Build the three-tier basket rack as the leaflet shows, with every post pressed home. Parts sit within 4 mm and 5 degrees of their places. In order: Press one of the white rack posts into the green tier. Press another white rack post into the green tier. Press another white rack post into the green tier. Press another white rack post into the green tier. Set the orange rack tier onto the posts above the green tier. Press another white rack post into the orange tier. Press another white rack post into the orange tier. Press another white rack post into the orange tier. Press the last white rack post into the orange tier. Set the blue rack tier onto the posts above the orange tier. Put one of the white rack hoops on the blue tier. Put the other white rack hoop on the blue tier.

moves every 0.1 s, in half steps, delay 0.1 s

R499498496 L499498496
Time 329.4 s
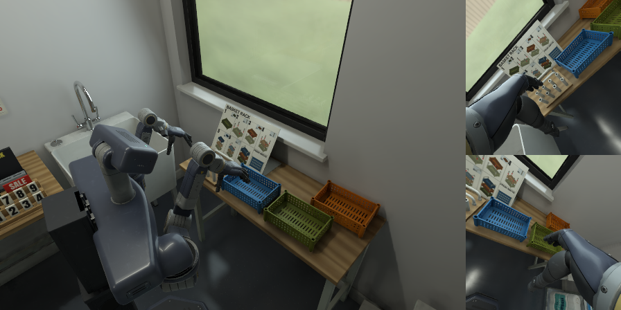C538 R491703465500600500583500556096t515488623i521606624m504606625r487607622l472604602e442719429 L428714540500600500417500445096t515512623i521394624m504394625r487393622l472396602e376730507

hold
Ri501500500r500489501l500498501 L499498498
Ri502500500m501500500r500458494l502476507
Rm502500500r502436467l506446496
Rr503447447l507438468
Ri501500500r502475452l504460454
hold
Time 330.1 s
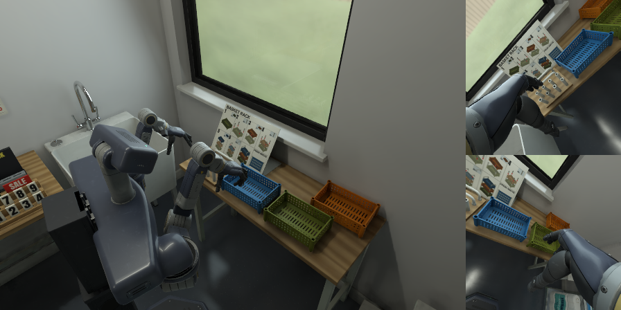C538 R491703465500600500583500556096t515488623i523606624m506606625r489544593l477552599e442719429 L428714540500600500417500445096t515512623i521394624m504394625r487393622l472396602e376730507

Rl501500485
Rr500500498l501500497
R499496498l501500498 L499494496
R499484498e500486500 L499482496e500486500
R499470496r500500499l500500498e499470498 L499468498e499470498
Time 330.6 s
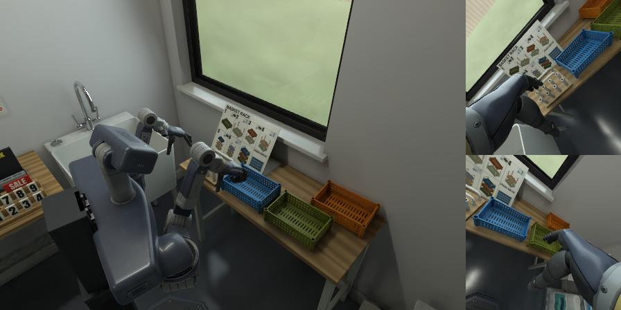C538 R491703465500600500583500556096t515488623i524605624m506606625r490540567l479539563e442719429 L428714540500600500417500445096t515512623i521394624m504394625r487393622l472396602e376729507

R499458496l500500498e500458500 L499456496e500458500
R499448496e501452504 L499448496e502452506
R501448496e504452505 L501448496e502454506
R501456498e501458502 L501456498e501458502
R499462498e500462500 L499460498e499462498
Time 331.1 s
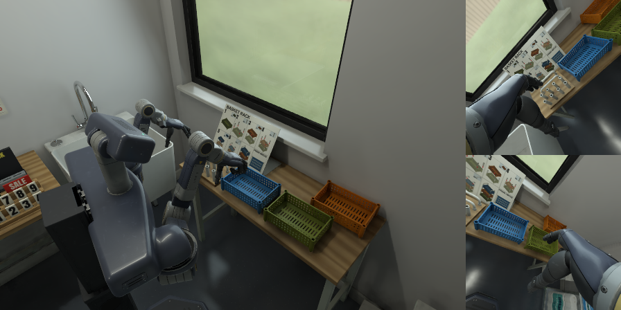C538 R492691465500600500583500555096t515488623i524605624m506606625r490540566l478539560e442707430 L428702540500600500417500445096t515512623i521394624m504394625r487393622l472396602e376718508

R497462497e499462498 L499462496e499462498
R499458496e500460500 L499460496e499462498
R499458496e500460500 L499458496e500460500
R499460496e500460500 L499458496e500460500
R499460496e500462500 L499458496e500462500
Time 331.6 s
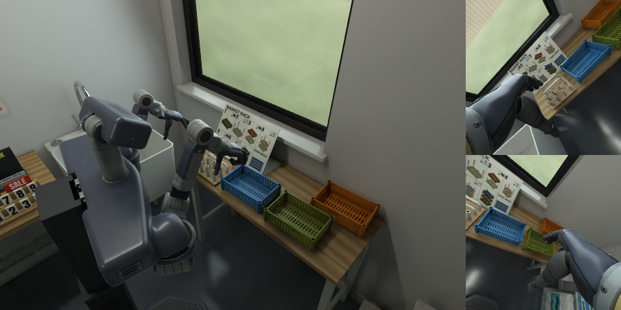C538 R492680465500600500583500556096t515488623i524605624m506606625r490540566l478539560e442696430 L428691540500600500417500445096t515512623i521394624m504394625r487393622l472396602e376707508

R499466496e499466496 L499464496e501466496
R499478498e496476495 L499478496e500478492
hold
L499498498
R501498496
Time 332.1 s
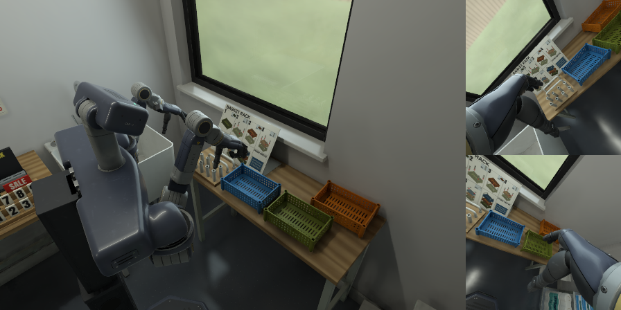C538 R491673465500600500583500556096t515488623i524605624m506606625r490540566l478539560e442689429 L428684540500600500417500445096t515512623i521394624m504394625r487393622l472396602e376700507

hold
hold
R499498496 B501501502
B506506511
B513514526
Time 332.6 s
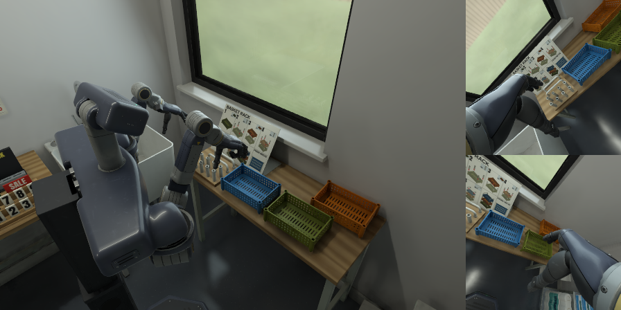C538 R491673466500600500583500556096t515488623i524605624m506606625r490540566l478539560e442689429 L428684540500600500417500444096t515512623i521394624m504394625r487393622l472396602e376700508

B520522540
B525529552
B530535561
B532538568
B533539571
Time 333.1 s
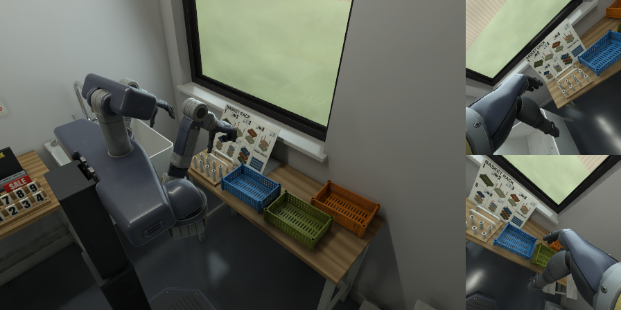C538 R481673495500600500573500569096t515488623i524605624m506606625r490540566l478539560e438689451 L406684558500600500427499432096t515512623i521394624m504394625r487393622l472396602e360700518

B533539570
B531536565
B527532557
B522526547
B517519535
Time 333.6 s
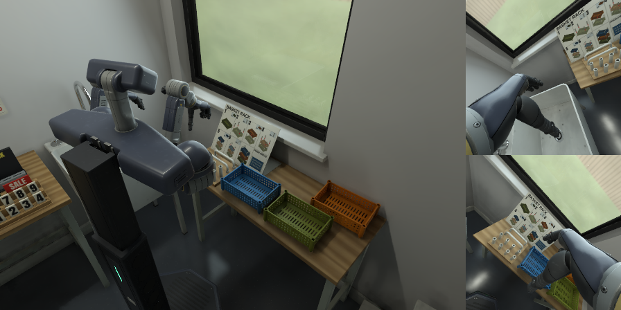C538 R454673537500600499553500585096t515488623i524605624m506606625r490540566l478539560e424689483 L366684579500600499447499415096t515512623i521394624m504394625r487393622l472396602e332700527

B510510521
hold
hold
hold
hold
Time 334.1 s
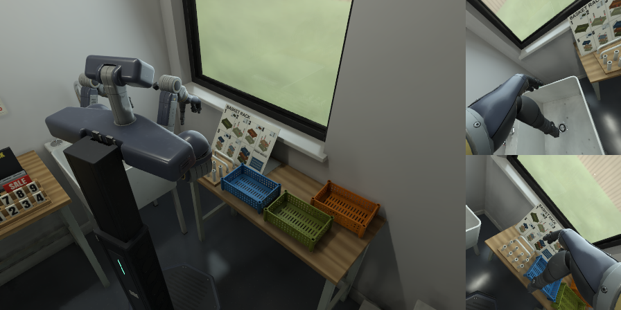C538 R445673546500600500547500588096t515488623i524605624m506606625r490540566l478539560e419689490 L354684582500600500453500412096t515512623i521394624m504394625r487393622l472396602e324700529

hold
hold
hold
hold
R513514496500494500500t500502501i500496501m500498500e495508491
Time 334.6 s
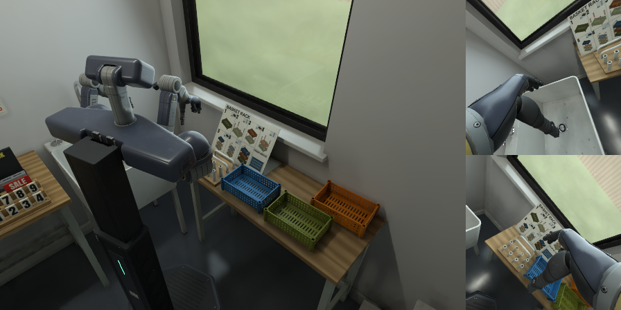C538 R445673546500600500547500588096t515488623i524605624m506606625r490540566l478539560e419689490 L354684582500600499453499412096t515512623i521394624m504394625r487393622l472396602e324700529

R526534503500490500500t500510501i500486501m500489500e491514484
R537550506500486500500t500511501i500486501m500488500e489518478 L499500498
R546562508502480499500t500514501i500489500m500488500e489518476
R555574511502476499500t500512500i500490500m500488500e499524482
R562582511500476500500t500513500i500489500m500488500e520536490
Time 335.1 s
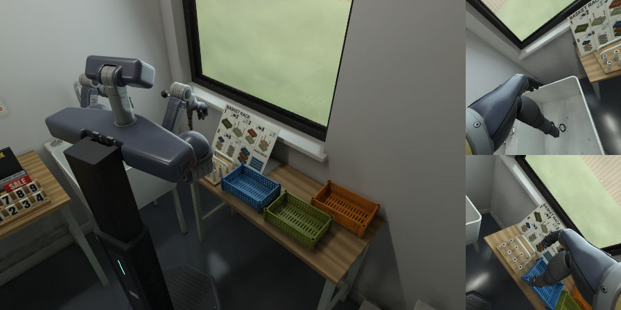C538 R453684548500600500537500593078t515499624i524591626m506594625r490540566l478539560e417692486 L354684582500600500453500412096t515512623i521394624m504394625r487393622l472396602e324700528

R556588507502478499500t500512500i500489500m500488500e532548487
R545592504502482499500t500512500i500489500m500488500e530556475
R523598502t500510500i500489500m500488500e522558460
R506602500t500509500i500494500m501493500e526566445
R498606499t500502500i500496500m501495500
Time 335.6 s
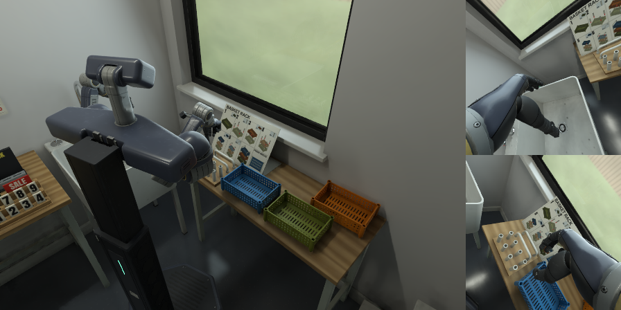C538 R466709551500600500520500598043t515517625i524574626m506576625r490540566l478539560e423705480 L354684582500600500453500412096t515512623i521394624m504394625r487393622l472396602e324700528

R499606498t500503500i500498500m500497500
R504606499t500501500i500497500m500498500
R504602499t500509499i500495499m500496499r500501499l501500498
R503590497t500502500i500499500m500498500r500501500l501500499e522528454
R501576496i500501500m499500500e517520464 L501498498
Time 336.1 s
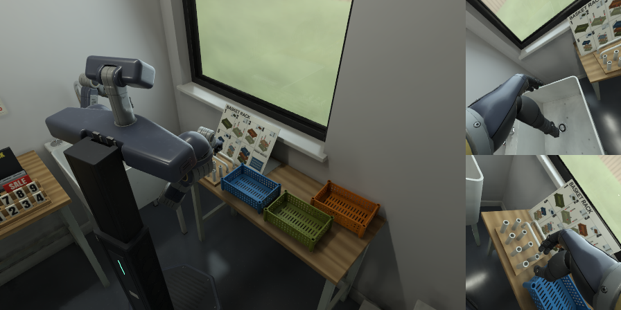C538 R466739551500600500520500598031t515523624i524568626m506570625r490540566l478539560e432721463 L354684582500600500453500412096t515512623i521394624m504394625r487393622l472396602e324700528

R499558496m500501500r500500501e515516473
R501542498m500501500e513510482
R501522498e507504490
R501508498
R501502496500498500500
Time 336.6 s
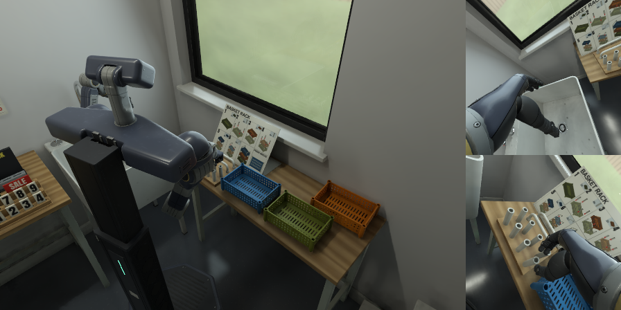C538 R466753551500600500520500598030t515524625i524569626m506569625r490540566l479539559e436724456 L354684582500600500453500412096t515512623i521394624m504394625r487393622l472396602e324700528

hold
hold
hold
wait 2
R501496496
hold
